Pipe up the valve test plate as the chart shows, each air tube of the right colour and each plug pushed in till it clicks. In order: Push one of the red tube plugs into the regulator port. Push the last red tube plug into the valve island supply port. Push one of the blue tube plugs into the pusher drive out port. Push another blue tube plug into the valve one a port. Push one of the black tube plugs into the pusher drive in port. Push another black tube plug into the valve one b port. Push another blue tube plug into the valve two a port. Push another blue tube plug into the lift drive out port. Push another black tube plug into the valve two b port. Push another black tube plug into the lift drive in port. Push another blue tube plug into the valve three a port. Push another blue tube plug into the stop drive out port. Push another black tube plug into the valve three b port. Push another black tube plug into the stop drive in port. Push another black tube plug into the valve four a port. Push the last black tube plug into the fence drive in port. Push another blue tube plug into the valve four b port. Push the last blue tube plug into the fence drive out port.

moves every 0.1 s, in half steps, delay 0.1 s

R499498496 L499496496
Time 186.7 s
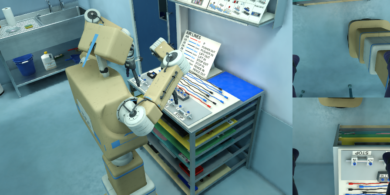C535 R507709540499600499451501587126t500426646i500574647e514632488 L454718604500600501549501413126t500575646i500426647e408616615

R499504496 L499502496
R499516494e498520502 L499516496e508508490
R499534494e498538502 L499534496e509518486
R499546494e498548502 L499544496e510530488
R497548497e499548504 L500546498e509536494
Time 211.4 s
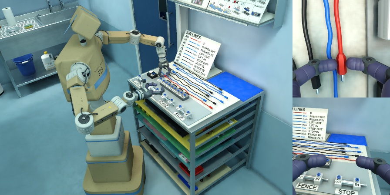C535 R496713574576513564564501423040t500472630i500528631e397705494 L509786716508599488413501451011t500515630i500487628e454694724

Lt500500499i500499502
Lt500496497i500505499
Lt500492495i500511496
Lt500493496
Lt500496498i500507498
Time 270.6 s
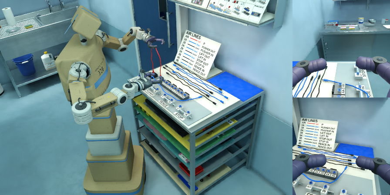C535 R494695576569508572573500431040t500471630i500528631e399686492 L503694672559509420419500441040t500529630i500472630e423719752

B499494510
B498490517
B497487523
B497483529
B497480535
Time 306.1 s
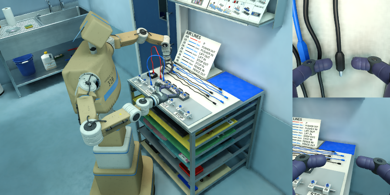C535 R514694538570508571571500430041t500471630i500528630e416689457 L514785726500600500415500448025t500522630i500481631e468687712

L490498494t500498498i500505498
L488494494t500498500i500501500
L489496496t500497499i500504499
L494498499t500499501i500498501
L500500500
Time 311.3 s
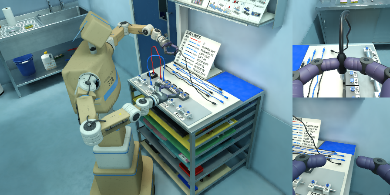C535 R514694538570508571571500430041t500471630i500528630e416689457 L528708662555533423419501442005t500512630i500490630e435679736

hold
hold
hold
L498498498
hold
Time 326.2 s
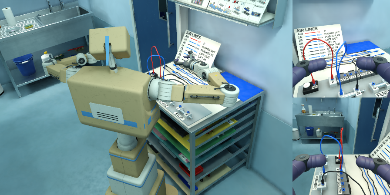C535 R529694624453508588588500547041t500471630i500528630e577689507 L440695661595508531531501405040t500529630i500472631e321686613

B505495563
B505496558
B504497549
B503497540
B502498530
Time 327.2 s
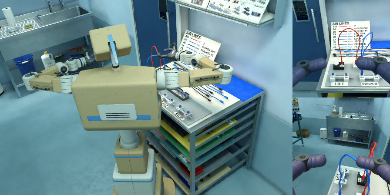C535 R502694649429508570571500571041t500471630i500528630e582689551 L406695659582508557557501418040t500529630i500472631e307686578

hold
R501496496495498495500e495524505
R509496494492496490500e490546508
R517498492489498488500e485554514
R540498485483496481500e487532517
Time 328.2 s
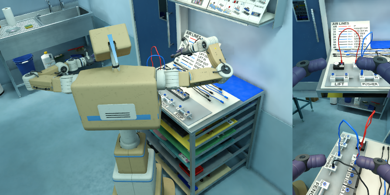C535 R526697640429546553560500580041t500471630i500528630e582689553 L406695659582508557557501418040t500529630i500472631e307686578

R602530463481490471500e500436508
R587536468484496475500e498444500
R586546471484500475500e499448496
R589558468482506473500e500460492
R591568467481512471500e500472490
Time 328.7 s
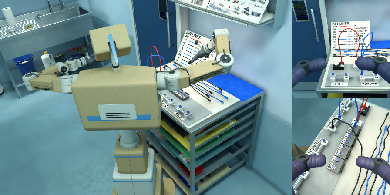C535 R549708632437567540555501583041t500471630i500528630e582673553 L406695659582508557557501418040t500529630i500472631e307686578

R587576468478520468500e501482487
R576578473477526468500e500488492
R566582475475532469500e499492496
R555584480473534469500
R546594484471532470500
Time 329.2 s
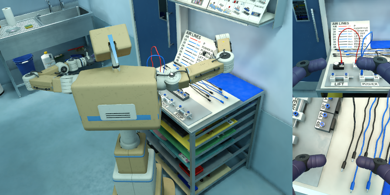C535 R573732623467589532572502569041t500471630i500528630e583669550 L406695659582508557557501418040t500529630i500472631e307687578

R538610487469530472500
R523614493472522477500
R509612496478514482500
R502598498489506488500
R499582496499502494500
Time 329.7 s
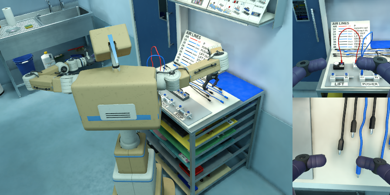C535 R580762621490599512585502553041t500471630i500528630e579674562 L406695659582509557557501418040t500529630i500472631e307687578

R499560496
R502542498
R502518498
hold
hold
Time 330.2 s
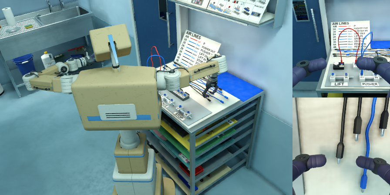C535 R580774621492599512585501553041t500471630i500528630e578681564 L406695659582508557557501418040t500529630i500472631e307687578

hold
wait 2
R498498500
hold
R498496498
hold
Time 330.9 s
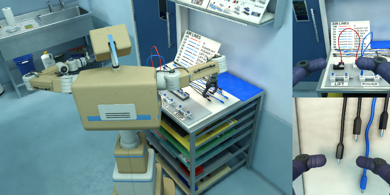C535 R580774621492599512585501553041t500471630i500528630e578681564 L406695659582508557557501418040t500529630i500472631e307687578

hold
R497518497500510500500t500507500i500495500
R495538495500518500500
R497540495500512500500i500495500
R497532497i500495500
R500524498t500501500i500496500
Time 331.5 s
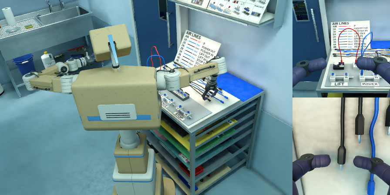C535 R580780621493599512589501546031t500477630i500524630e578684565 L406695659582508557557501418040t500529630i500472631e307687578

R500518498t500501500
R500512498t500498500
R500506498t500502499i500494498
R500502500t500500499i500498499
Rt500504499i500494498
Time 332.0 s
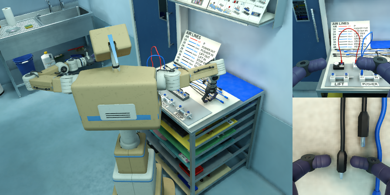C535 R580786621492599513589501545025t500478630i500519630e577687566 L406695659582508557557501418040t500529630i500472631e307687578

R500498498t500501501i500502501
Rt500504502i500497502
Ri500497502
Rt500504501
Rt500504500i500495500
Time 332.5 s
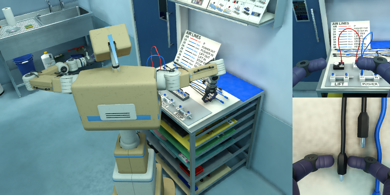C535 R580786621493599513589501545016t500483630i500515630e577687567 L406695659582508557557501418040t500529630i500472631e307687578

Ri500495500
Rt500503500i500495500
Rt500500499i500498499
Rt500504497i500493495
Rt500507495i500487492
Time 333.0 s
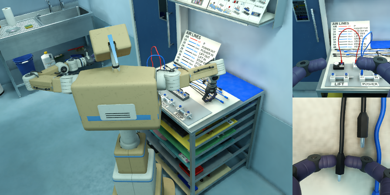C535 R580786621493599513589501545009t500486630i500511631e577687567 L406695659582508557557501418040t500529630i500472631e307687578

hold
Rt500509496i500487493
R499494496t500510495i500485492
R498486498t500511495i500484491
R498472498t500512494i500482490
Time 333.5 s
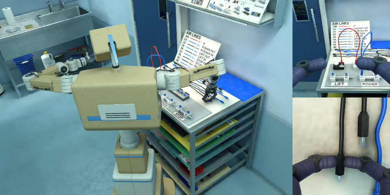C535 R580786621493599513589501545006t500487629i500510629e577687566 L406695659582508557557501418040t500529630i500472631e307687578

R498452500i500482489e504474499
R497430505502500502500e507466494
R492406512505500503500e505462487
R488388519512498508500e509456477
R484382528521492512500
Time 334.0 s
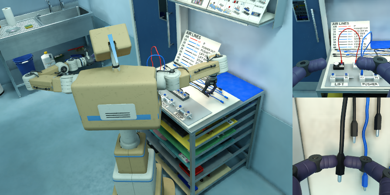C535 R579771622492599515589500546006t500488629i500510630e579680563 L406695659582508557557501418040t500529630i500472631e307686578

R479384533526486517500
R473384537531476522500
R467394536532470524500
R464408533530466526500
R461420529530464526500
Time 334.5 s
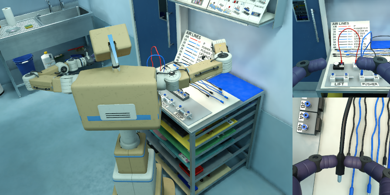C535 R573741632472589536580501560006t500488629i500510630e582672554 L406695659582508557557501418040t500529630i500472631e307686578

R459432526529464528500
R456442522528466533500
R448452524529474537500
R440464526530484541500
R436476527530498542500
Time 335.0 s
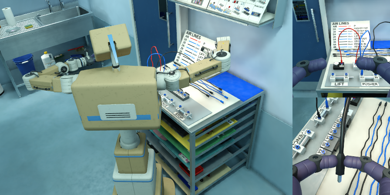C535 R559722641436562544557501582006t500488629i500510630e581672557 L406695659582508557557501418040t500529630i500472631e307686578

R442484525530510541500
R454488516526516533500
R469494509520516524500
R484496503
R494496499504504507500
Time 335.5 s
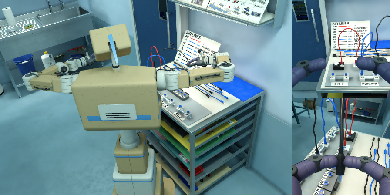C535 R546719647426532560563500578006t500488629i500510630e584683547 L406695658582508557557501418040t500529630i500472631e307686578

hold
hold
hold
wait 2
B500500501
B500499506
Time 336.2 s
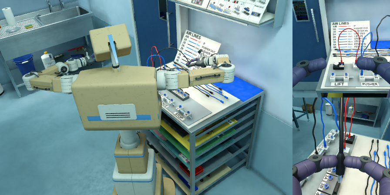C535 R546719647426530561564501577006t500488629i500510630e584684546 L406695659582508557557501418040t500529630i500472631e307686578

B500496519
B501492534
B501489548
B501486560
B501485567
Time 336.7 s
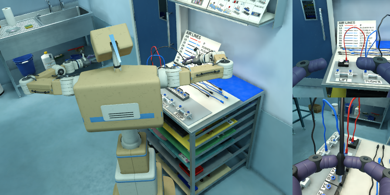C535 R538719656421530553556501583006t500488629i500510630e585684560 L397695655576508565565501424040t500529630i500472631e306687565

B501485568
B501485566
B501487558
B501490546
B501493531
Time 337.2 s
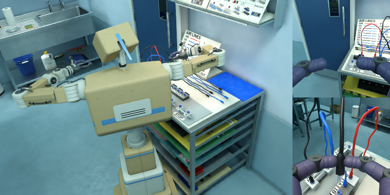C535 R514719676410530533535501594006t500488629i500510630e583684593 L378695641558508581581501442040t500529630i500472631e311686532

B500496515
hold
hold
hold
R500498498
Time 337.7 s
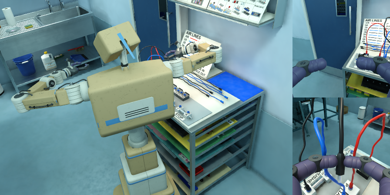C535 R508719680409530528529501596006t500488629i500510630e581684601 L374695637553508584584501446040t500529630i500472631e313686524

hold
hold
hold
hold
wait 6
R497498495504508507500
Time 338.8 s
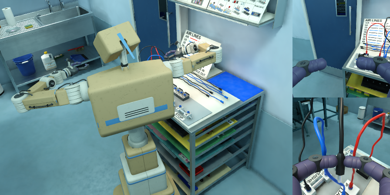C535 R508719680409530528530501596006t500488629i500510630e581684601 L374695637554508584584501446040t500529630i500472631e313686525

R492502494508514517500
R494520491509520523500
R493544489509524523500
R496576493505518515500
R497600497504508507500
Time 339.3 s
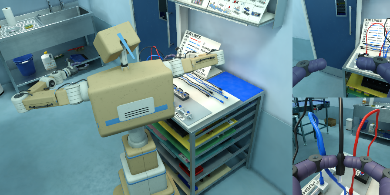C535 R506725679411515543543501590006t500488629i500510630e583687597 L374695637554508584584501446040t500529630i500472631e313686525

R498614500502504502500
R500610500
R499598496
R501584494500502500500
R501564494
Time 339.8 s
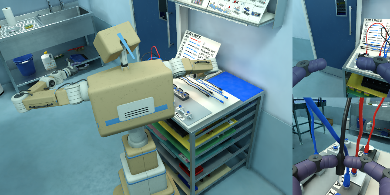C535 R506752680411513545545501589006t500488629i500510630e576704602 L374695637554509584584501446040t500529630i500472631e313686525

R497546497
R498524498
hold
hold
hold
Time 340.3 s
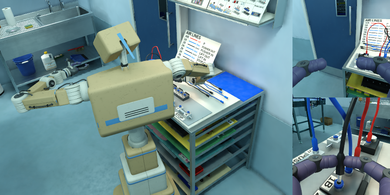C535 R506763679412513545546501589006t500488629i500510630e570712602 L374695637554508584584501446040t500529630i500472631e313686525

hold
hold
hold
R498498498e499508496
R494500501
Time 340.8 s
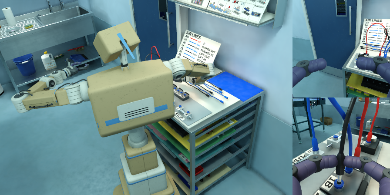C535 R506763679412513546546501589006t500488629i500510630e571712602 L374695637554508584584501446040t500529630i500472631e313687525

R494500501
R496498501
hold
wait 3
R502498498
hold
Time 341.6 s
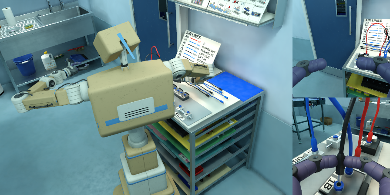C535 R505763680412513546546501589006t500488629i500510630e570713602 L374695637554508584584501446040t500529630i500472631e313687525

hold
hold
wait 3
R499502496t500512492i500480487
R499508496t500513492i500479487
R496512499
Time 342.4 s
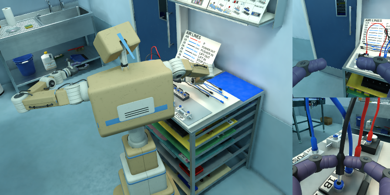C535 R505764680412513546546501589006t500488629i500510630e570714602 L374695637554508584584501446040t500529630i500472631e313687525

R492514502e485520499
R494512499
R501506496
R506506492
R510510490
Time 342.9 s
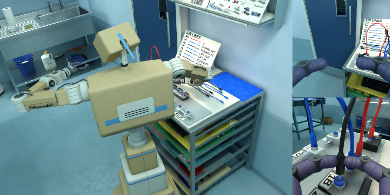C535 R505767680412513545546500589006t500488629i500510630e568717602 L374695637554508584584501446040t500529630i500472631e313687525

R510512490
R506514492
R505516495
R503518495
R501524496
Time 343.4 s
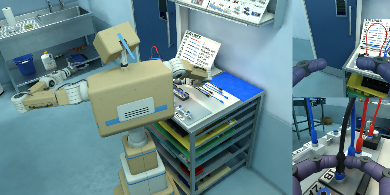C535 R506768679412512546546500589006t500488629i500510630e567718601 L374695637554508584584501446040t500529630i500472631e313687525

R501524496
R501512496
hold
R501502496
R501500496
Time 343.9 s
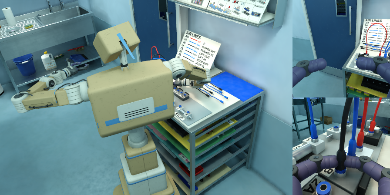C535 R506771679412513546546500589004t500489628i500509630e565720601 L374695637554508584584501446040t500529630i500472631e313687525

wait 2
Rt500512493i500479485
hold
Rt500511494i500480487
R499498496t500508496i500485490
R500496498t500506497i500488492
R500494498t500504498i500490494
R500492498t500503499i500491495
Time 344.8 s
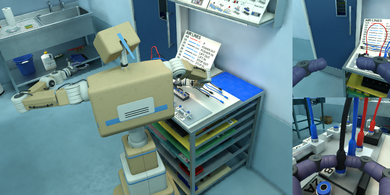C535 R506771679412513546546501589006t500488629i500510631e566720601 L374695637554508584584501446040t500529630i500472631e313687525

Ri500492496
Rt500503499i500493496
Rt500503499
Rt500502499i500494496
R500496498
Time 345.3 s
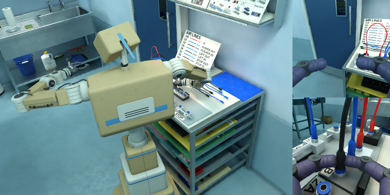C535 R506771679412513545546501589008t500487630i500511631e566719601 L374695637554508584584501446040t500529630i500472631e313687525

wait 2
Ri500494497
Ri500495497
Rt500501500i500498499
Rt500499500i500501500
Rt500497500i500503500
Rt500495500i500505500
Rt500492500i500509499
Rt500495500i500507500
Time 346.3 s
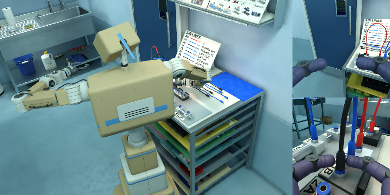C535 R506771679412513546546501589016t500482630i500515631e566720601 L374695637554508584584501446040t500529630i500472631e313687525

Rt500498500
Ri500501500
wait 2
R505494495
R510486492
R521474485
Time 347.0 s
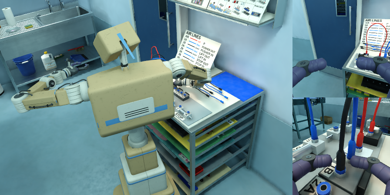C535 R507771679412513546546501589025t500479630i500520631e567719601 L374695637554508584584501446040t500529630i500472631e313687525

R532460478t500497500i500504500
R536428480t500492500i500508500
R533394482
R520374487500496500500
R506368492500492498500
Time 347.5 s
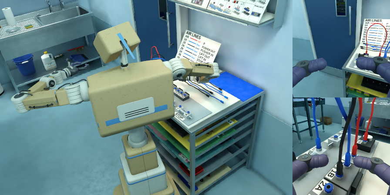C535 R515756675412513546547501589037t500473630i500526631e579706595 L374695637554508584584501446040t500529630i500472631e313687525

R500366498496488491500
R502366500492484481500
R517406494490480472500
R536456486488478466500
R555484480488478466500
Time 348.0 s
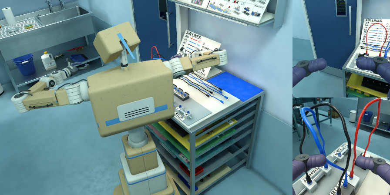C535 R516725674410524537538500592041t500471630i500528631e586684592 L374695637554508584584501446040t500529630i500472631e313687525

R579506470488484464500
R597522458488494464500
R608526451488502464500
R612526450486510464500
R612526450486518466500
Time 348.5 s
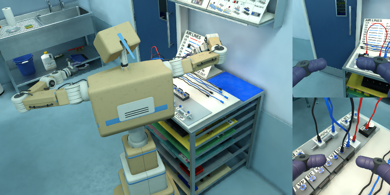C535 R540728666422558524529500596041t500471630i500528631e586681594 L374695637554508584584501446040t500529630i500472631e313687525

R614528452486524466500
R615528456484530467500
R611530457482536467500
R602534461481540469500
R598542462479542470500e504476472
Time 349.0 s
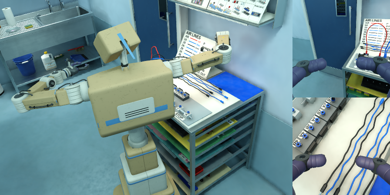C535 R571736654449581530551501586041t500471630i500528631e590675583 L374695637554508584584501446040t500529630i500472631e313687525

R596556464475542471500e501486494
R591572467475538473500e497504513
R580588474474530475500
R567598477474524477500
R543596482479516480500
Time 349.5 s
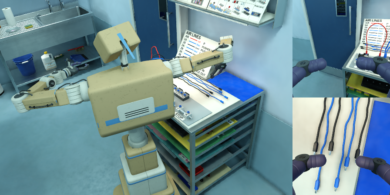C535 R597754646480595522578502563041t500471630i500528631e590674583 L374695637554508584584501446040t500529630i500472631e313686525

R524582488487508487500
R510564492
R501544496497502497500
R498518498
R498502498
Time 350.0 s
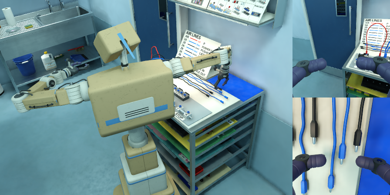C535 R604774643490599512583502556041t500471630i500528631e587683591 L374695637554509584584501446040t500529630i500472631e313686525

hold
hold
hold
R500514498502504500500t500504500i500497500
R501530496502506500500t500514500i500488500
R501532496500504500500i500488500
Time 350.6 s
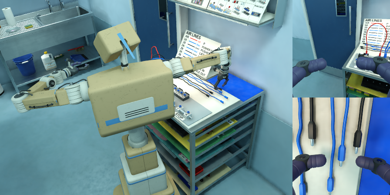C535 R604775643491599512583501556040t500471630i500528631e586684591 L374695637554508584584501446040t500529630i500472631e313686525

R499524496i500488500
R497518497t500505500i500495500
R499514496t500504500i500495500
R499506496t500495499i500496498
Rt500499498i500490496
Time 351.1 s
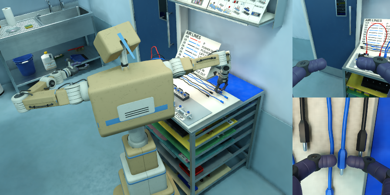C535 R605784642491599512584501554011t500486630i500514631e585688593 L374695637554508584584501446040t500529630i500472631e313686525

Rt500500499i500498499
Rt500506499i500495498
Rt500504501i500497502
R498498498t500504501i500497502
Rt500501500i500499500
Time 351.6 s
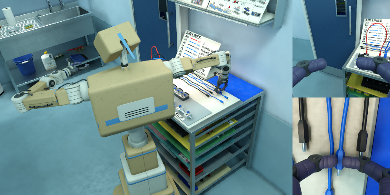C535 R605784642491599512584501554005t500487629i500508629e585688593 L374695637554508584584501446040t500529630i500472631e313686525

R500502498t500502498i500497498
R504502499i500497497
R510502500t500504498i500495498
R518500500
R520500500
